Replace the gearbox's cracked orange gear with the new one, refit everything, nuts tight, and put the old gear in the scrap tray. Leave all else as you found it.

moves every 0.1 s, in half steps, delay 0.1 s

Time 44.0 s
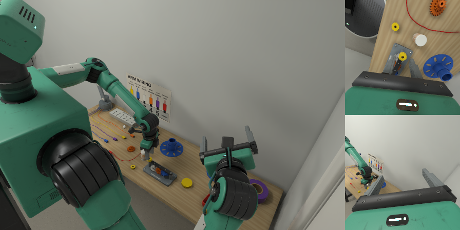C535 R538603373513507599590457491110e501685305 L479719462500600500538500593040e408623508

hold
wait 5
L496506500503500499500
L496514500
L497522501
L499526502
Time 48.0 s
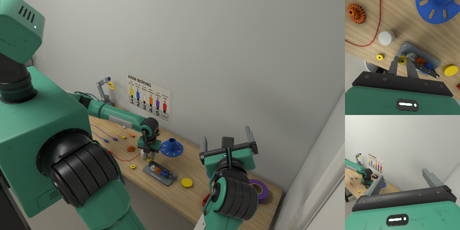C535 R538603373513507599590457491110e500685305 L479725463500600500598500478024e391664495

hold
hold
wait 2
L497500501500502500515
L497500501500502500509
hold
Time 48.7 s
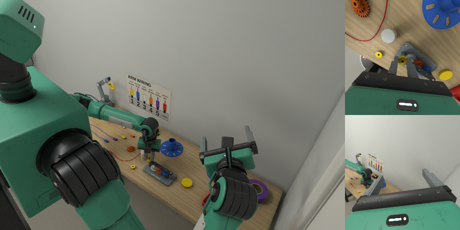C535 R538603373513507599590457491110e500685305 L479725463500600500599500484031e391666494

L496498498
L496498498500526500500
L496498498500574500500
L497498501500610500500
L499496502500622500500
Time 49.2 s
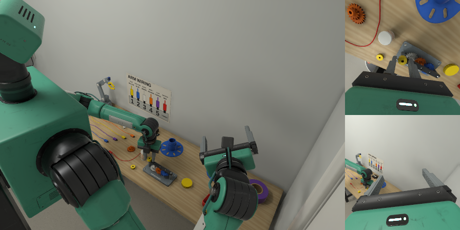C535 R538603373513507599590457491110e500685305 L478725462500600500592500461033e392663496

L497498501500624500500
L497498501500624500500
L497498501500624500500
L498498499499624502500
L498498499499624502500
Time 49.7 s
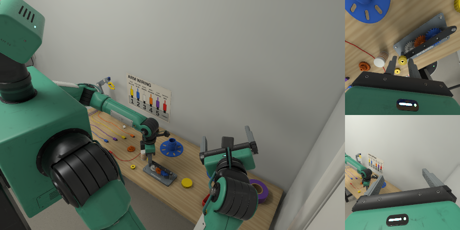C535 R538603373513507599590457491110e500685305 L479725463500600501505501400033e396653502

L498498499499624502500
L497498501498624499500
L497498501498624499500
L496498500500624500500
L498498499499624502500
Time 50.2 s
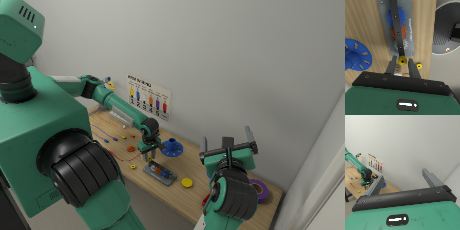C535 R538603373513507599590457491110e500685305 L479725463501600501412501452033e400644505

L498498499499624502500
L498498499500624500500
L497498501500602500500
L497498501500562500500
L497498501500528500479
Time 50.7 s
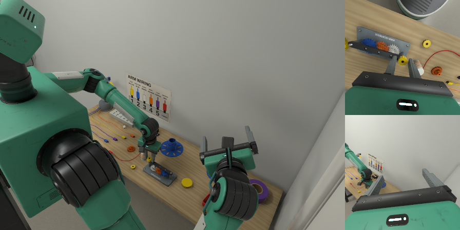C535 R538603373513507599590457491110e500685305 L479725462500600501416500554033e404636506

hold
hold
hold
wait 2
L497498501500450500500
L497498501500400500500
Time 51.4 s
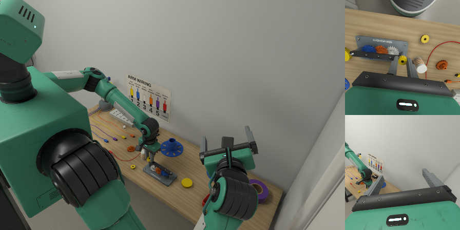C535 R538603373513507599590457491110e500685305 L479725463500600501423500564024e404635506

L497498501500376500500
L497498501501376498500
L497498501501376498500
L497498501501376498500
L497498501501376498500
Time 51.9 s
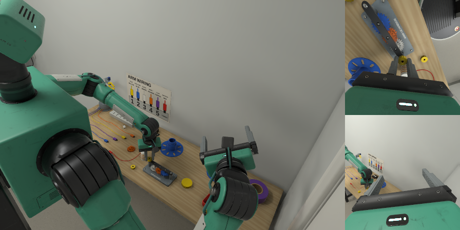C535 R538603373513507599590457491110e500685305 L479725463500600500405500468024e400642505

L497498501501376498500e489528492
L497498501501374498500
L497498501501374498500
L497498501501376498500
L497498501503376499500
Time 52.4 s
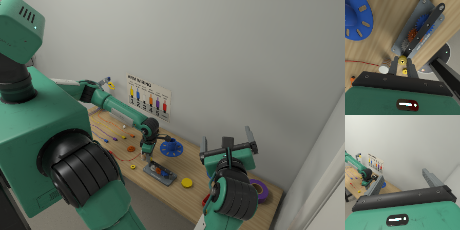C535 R538603373513507599590457491110e501685305 L479725463500600500488500401024e396651503

L497498501503376499500
L497498501503376499500
L497498501503376499500
L497498501503376499500
L497498501503376499500
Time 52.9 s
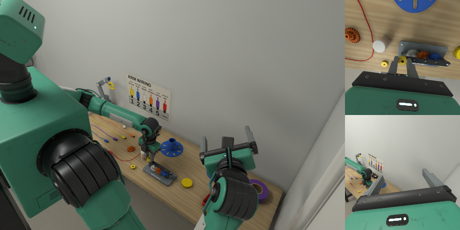C535 R538603373513507599590457491110e501685305 L479725462500600500584500446024e392661497

L497498501501384498500
L496498503500424500500
L496498503500470500500
hold
hold
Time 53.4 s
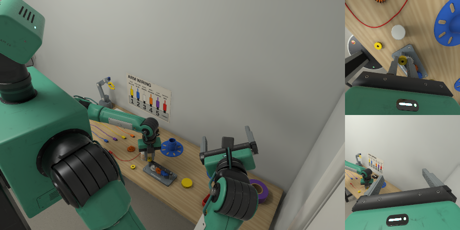C535 R538603373513507599590457491110e501685305 L479725462500600500598500521024e390669492

L496498503500500500514
L496498503500500500509
hold
L496498498
L497498496500510500500
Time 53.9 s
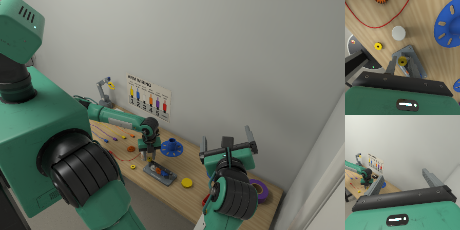C535 R538603373513507599590457491110e501685305 L478725463500600500598500522033e390669492

L497498496500552500500
L498498499500596500500
L497498501500618500500
L497498501500624500500
L498498499500626500500
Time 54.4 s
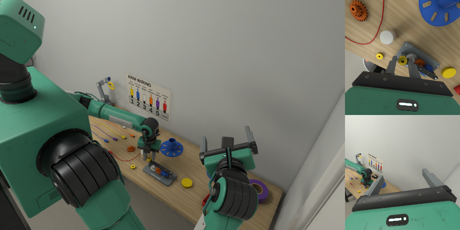C535 R538603373513507599590457491110e501685305 L478725463500600501594500466033e392663496

L498498499500624500500
L498498499499624502500
L497498501499624502500
L497498501497624501500
L497498501498624499500
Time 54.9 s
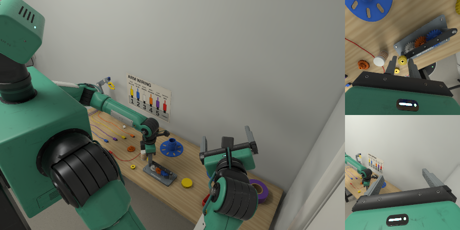C535 R538603373513507599590457491110e501685305 L479725463500600501509501400033e396653502

L498498499500624500500
L498496499500624500500
L498496499499624502500
L497498501499624502500
L498498499499624502500
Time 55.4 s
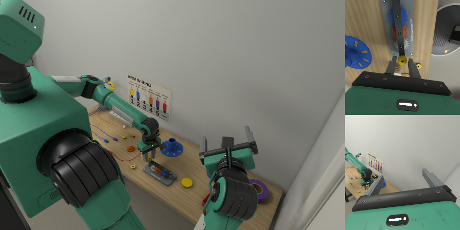C535 R538603373513507599590457491110e501685305 L479725463500600501414501448033e400643505

L498498499500624500500
L498498499500624500500
L496498500500624500500
L497498501499624502500
L497498501499618502500
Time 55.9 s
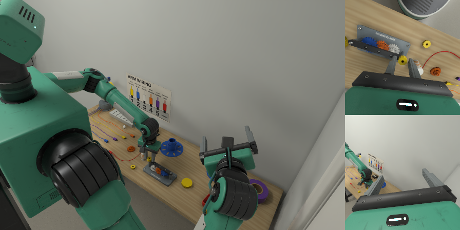C535 R538603373513507599590457491110e501685305 L479725462501600501416500555033e404635507

L497498501500582500500
L498498499500542500479
L496498498500516500500
L498498499
hold
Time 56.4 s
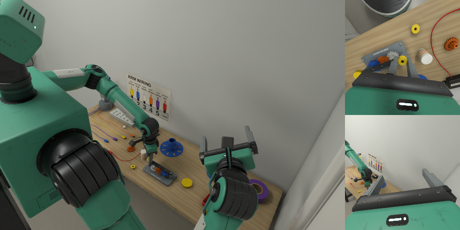C535 R538603373513507599590457491110e501685305 L479725463500600501464500593025e406631507

hold
hold
L497498501500450500500
L497498501500400500500
L497498501500376500500
L497498501501376498500
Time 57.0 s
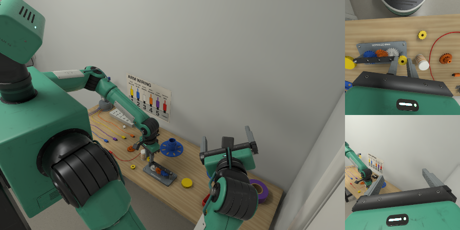C535 R538603373513507599590457491110e501685305 L479725463500600501427500569025e405634507

L497498501501376498500
L497498501501376498500e487526495
L497498501499376497500
L497498501501376498500
L497498501501374498500
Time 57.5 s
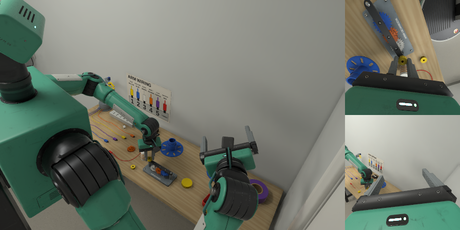C535 R538603373513507599590457491110e500685305 L479725463500600500407500464025e401641505

L497498501501376498500
L497498501501376498500
L497498501501376498500
L497498501501376498500
L497498501503376499500
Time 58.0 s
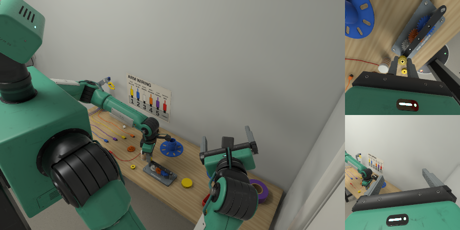C535 R538603373513507599590457491110e500685305 L479725463500600500492500400025e397650503

L497498501503374499500
L497498501503376499500
L497498501503376499500
L497498501503376499500
L497498501502374501500
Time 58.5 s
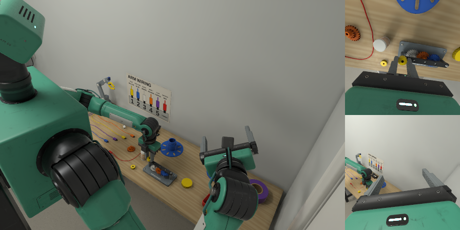C535 R538603373513507599590457491110e500685305 L479725462500600500586500449024e392661498

L497498501500374500500
L497498501500376500500
L496498500500386500500
L496498500500426500500
L496498500500470500500
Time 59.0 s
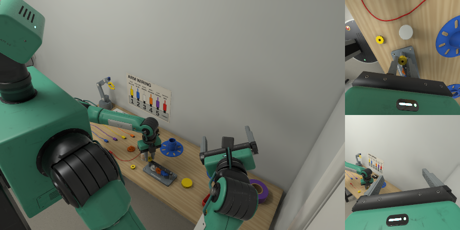C535 R538603373513507599590457491110e500685305 L479725463500600500586500551024e389671490

hold
hold
L496498500500502500514
L496498500502502501509
hold
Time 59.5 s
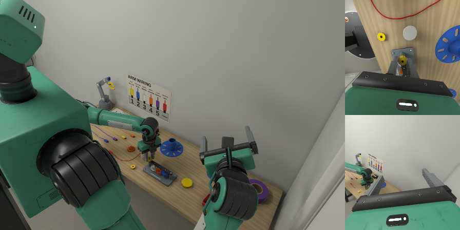C535 R538603373513507599590457491110e500685305 L478725463500600500583500557037e389673488

L498498499
L498498499498510499500
L498498499498550499500
L498498499500596500500
L497498501500620500500
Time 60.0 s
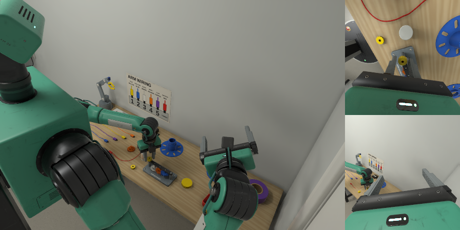C535 R538603373513507599590457491110e500685305 L478725463500600500594500535033e389671490

L497498501500624500500
L497498501500624500500
L498498499500624500500
L498498499499624502500
L498498499499624502500
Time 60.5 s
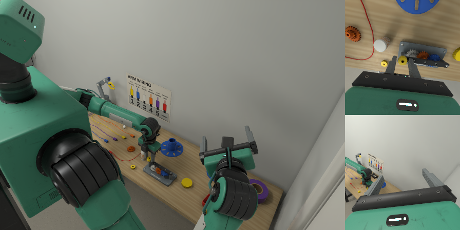C535 R538603373513507599590457491110e500685305 L478725463500600501572500431033e393660498

L497498501500624500500
L497498501498624499500
L496498500499624502500
L497498501499624502500
L498498499500624500500
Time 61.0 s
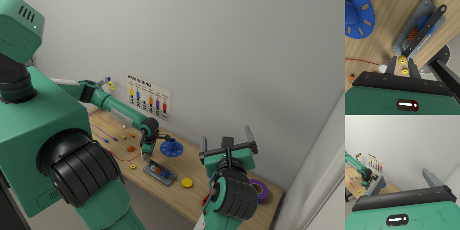C535 R538603373513507599590457491110e500685305 L478725463500600501469501405033e397650503

L498498499500624500500
L496496498499624502500
L498496499499624502500
L498498499499624502500
L497500501500624500500
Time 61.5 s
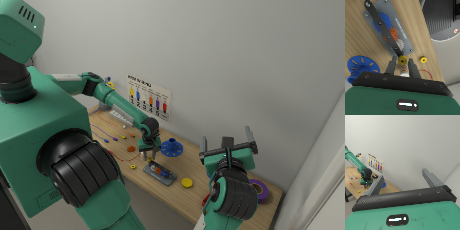C535 R538603373513507599590457491110e500685305 L479725462500600501401500486033e401641506

L497498501500624500500
L497498501499624502500
L497498501499626502500
L498498499499624502500
L496498498500624500500
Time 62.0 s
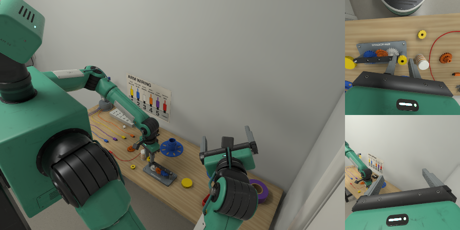C535 R538603373513507599590457491110e500685305 L478725463500600501445499583033e405633507

L498496499500618500500
L497498501500582500500
L497498501500542500479
L497500501500516500500
hold
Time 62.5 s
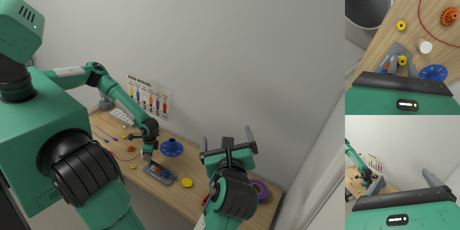C535 R538603373513507599590457491110e500685305 L479725462500600501515499599025e408628507

hold
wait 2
L497498501500450500500
L497498501500400500500e494516499
L497498501500378500500
L497498501498376499500
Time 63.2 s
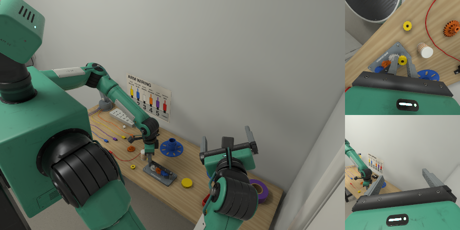C535 R538603373513507599590457491110e500685305 L479725462500600501481499598024e407630507

L497498501499376497500
L497498501501376498500
L497498501501376498500
L497498501501374498500
L497498501501374498500
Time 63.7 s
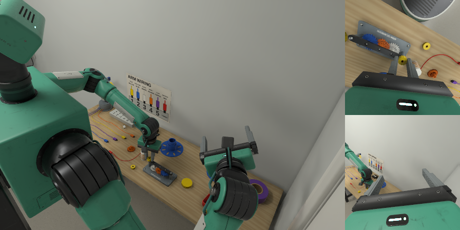C535 R538603373513507599590457491110e500685305 L479725462500600501404500526024e403637506

L497498501501376498500
L497498501501376498500
L497498501501376498500
L497498501501376498500
L497498501501376498500
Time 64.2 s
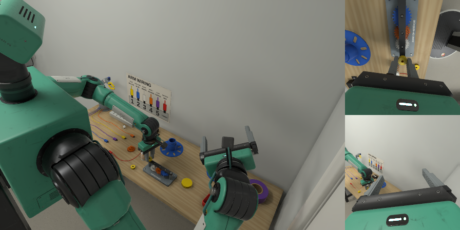C535 R538603373513507599590457491110e500685305 L479725462500600500435500424024e399646504

L497498501501376498500
L497498501501376498500
L497498501503376499500
L497498501503374499500
L497498501503374499500e487534482
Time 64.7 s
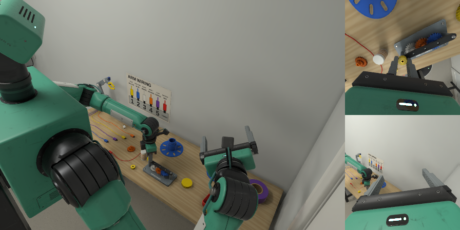C535 R538603373513507599590457491110e500685305 L479725463500600500540500408024e394655501

L497498501503376499500
L497498501501376498500
L497498501500376500500
L497498501500376500500
L497498501500376500500
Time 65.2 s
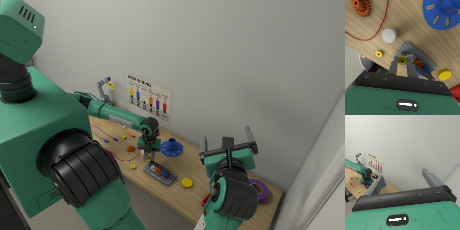C535 R538603373513507599590457491110e500685305 L479725463500600500600500497024e391665495

L497498501500376500500
L496498500500384500500
L496498500502426501500
L496498500500470500500
hold
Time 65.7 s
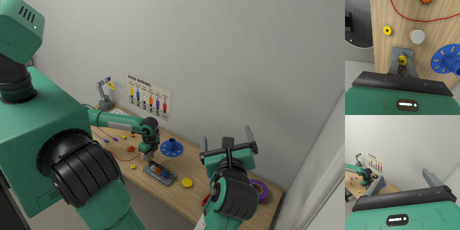C535 R538603373513507599590457491110e501685305 L479725463500600501558499581024e388675486

hold
L496498500500502500514
L496498500500502500509
L497498501
hold
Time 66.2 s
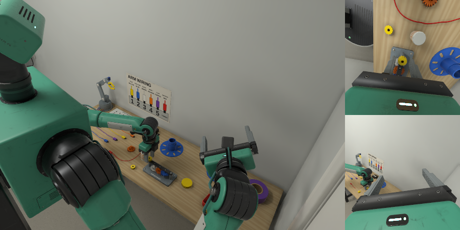C535 R538603373513507599590457491110e500685305 L478725463500600500556500583036e388676486

L498498499500508500500
L498498499500546500500
L498498499500590500500
L497498501500612500500
L497498501500616500500
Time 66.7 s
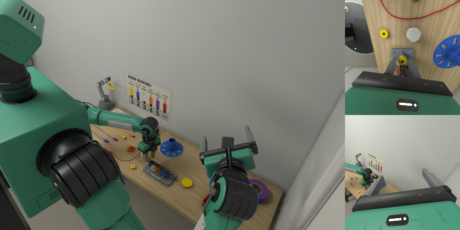C535 R538603373513507599590457491110e500685305 L478724463500600500580500560033e389672489

L498498499500618500500
L498498499500618500500
L496498498500616500500
L497498501499616502500
L497498501499616502500
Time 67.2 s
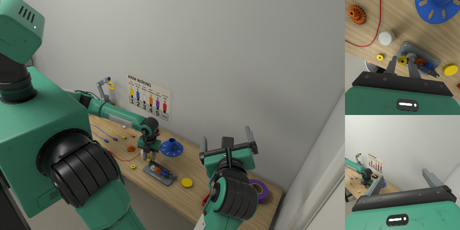C535 R538603373513507599590457491110e500685305 L478725463500600501592500460033e392662497

L497498501500616500500
L496498498498618499500
L498496499498618499500
L497496501499618502500
L497498501499616502500
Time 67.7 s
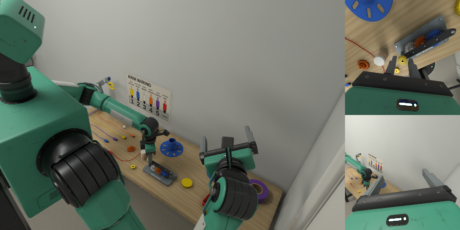C535 R538603373513507599590457491110e500685305 L479725462501600500511500401033e396652502

L498500499500616500500
L498498499500616500500
L498496499500616500500
L497498501500618500500
L496498500499618502500
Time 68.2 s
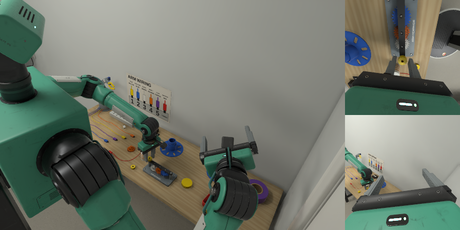C535 R538603373513507599590457491110e500685305 L479724463500600501419501442033e400643505

L498498499499616502500
L500498500500616500500
L497498501500618500500
L497498501499618502500
L496498500499616502500
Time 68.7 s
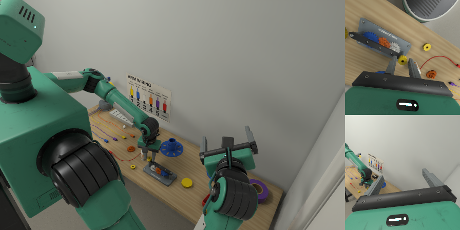C535 R538603373513507599590457491110e500685305 L479725463501600501409500542033e404636507

L498498499500616500500
L498498499500616500500
L498498499500618500500
L497498501499610502500
L497498501500578500500
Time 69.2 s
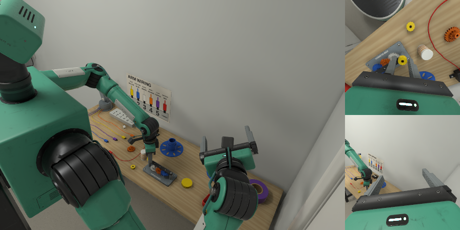C535 R538603373513507599590457491110e500685305 L479725462501600501492500600033e407629507

L497498501500540500479
L496498498500516500500
hold
hold
hold
